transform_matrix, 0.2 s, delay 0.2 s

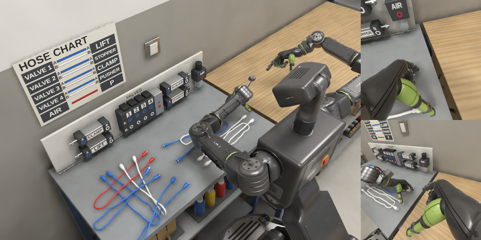R 366 -404 203, -17 65 -74, 97 26 0, 72, tips 15 -12 123, 15 105 124, 6 44 74, -10 40 66, -21 39 59. L 451 -231 30, -12 -46 -88, -97 -13 20, 71, tips 15 12 123, 15 -105 123, 6 -43 74, -10 -40 66, -21 -39 60. Base. Camera -285 782 1147, 55 -46 -70, -67 -74 -4
right matrix: -0.195 0.966 -0.171 0.366 0.716 0.260 0.648 -0.404 0.670 0.004 -0.743 0.203; gripper: 0.072; thumb: 0.015 -0.012 0.123; index: 0.015 0.105 0.124; middle: 0.006 0.044 0.074; ring: -0.010 0.040 0.066; little: -0.021 0.039 0.059
left matrix: 0.201 -0.972 -0.122 0.451 -0.881 -0.125 -0.456 -0.231 0.428 0.199 -0.882 0.030; gripper: 0.071; thumb: 0.015 0.012 0.123; index: 0.015 -0.105 0.123; middle: 0.006 -0.043 0.074; ring: -0.010 -0.040 0.066; little: -0.021 -0.039 0.060
base: 0.000 0.000 0.000

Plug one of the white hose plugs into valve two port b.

right matrix: -0.195 0.966 -0.171 0.366 0.716 0.260 0.648 -0.403 0.670 0.004 -0.742 0.203; index: 0.016 0.106 0.124; middle: 0.007 0.043 0.074; ring: -0.010 0.040 0.067; little: -0.021 0.039 0.060
left matrix: 0.200 -0.971 -0.127 0.460 -0.882 -0.123 -0.455 -0.212 0.427 0.203 -0.881 0.024; gripper: 0.072; thumb: 0.015 0.012 0.124; index: 0.015 -0.106 0.123; middle: 0.006 -0.043 0.073; ring: -0.010 -0.040 0.065; little: -0.021 -0.039 0.059
